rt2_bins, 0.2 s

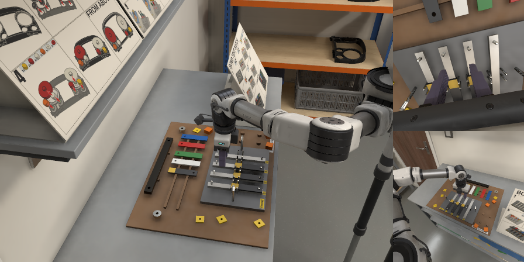R 691 58 82, 0 0 -100, 0 -100 0, 38. Base. Camera 573 1006 915, 17 -78 -60, -98 -20 -2

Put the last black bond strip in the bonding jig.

0 165 136 125 128 128 128 167 128 128 128
